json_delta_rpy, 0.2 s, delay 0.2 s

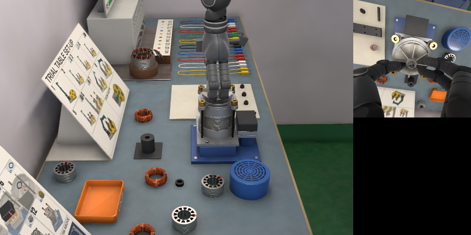R 673 -184 182, -1 0 -100, -45 89 0, 49, tips 0 -37 158, 15 35 160, -15 34 159. Base. Camera 383 782 727, 33 -78 -53, -93 -37 -3

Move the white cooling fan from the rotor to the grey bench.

{"arm": {"grip": 0.18, "index": {"index_x": 0.0, "index_y": -1.8, "index_z": -0.7}, "middle": {"middle_x": 0.0, "middle_y": -3.0, "middle_z": -0.6}}}
